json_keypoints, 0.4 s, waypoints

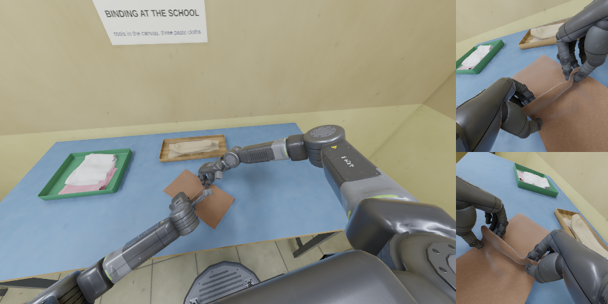R 476 -31 41, -16 20 -97, 63 78 5, 1, tips 13 38 124, 21 52 126, 5 56 125, -12 52 120, -28 49 109. L 404 52 23, 17 -20 -97, -88 -48 -5, 30, tips 15 -24 124, 21 -69 125, 4 -69 126, -12 -70 122, -28 -72 109. Base. Camera 70 -22 674, 66 -19 -72, -27 -96 0
{"right": {"points": [495.0, -54.4, 157.2, 469.2, -38.8, 40.6, 482.3, -22.6, 41.7], "thumb": [13.3, 37.9, 124.3], "index": [20.9, 51.6, 126.0], "middle": [4.6, 56.1, 125.3], "ring": [-11.9, 52.4, 120.4], "little": [-28.0, 49.2, 108.7]}, "left": {"points": [384.5, 75.6, 138.7, 382.5, 40.1, 21.4, 426.3, 64.1, 24.0], "thumb": [15.3, -24.2, 124.4], "index": [21.0, -68.9, 125.2], "middle": [4.3, -69.5, 125.5], "ring": [-12.3, -69.9, 121.8], "little": [-27.7, -72.0, 109.0]}, "base": [0.0, 0.0, 0.000]}

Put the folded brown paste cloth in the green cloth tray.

{"right": {"points": [495.2, -53.8, 156.4, 469.3, -37.8, 39.9, 481.9, -22.3, 40.9], "thumb": [17.5, 58.8, 116.2], "index": [19.5, 36.4, 119.8], "middle": [4.7, 51.0, 123.1], "ring": [-12.1, 52.9, 121.1], "little": [-27.7, 49.6, 108.7]}, "left": {"points": [387.6, 72.1, 144.7, 385.6, 37.0, 27.3, 429.7, 61.1, 30.1], "thumb": [15.3, -24.4, 124.4], "index": [21.0, -69.0, 125.2], "middle": [4.4, -69.7, 125.6], "ring": [-12.2, -69.9, 121.7], "little": [-27.6, -72.1, 108.9]}, "base": [0.1, -0.1, 0.000]}
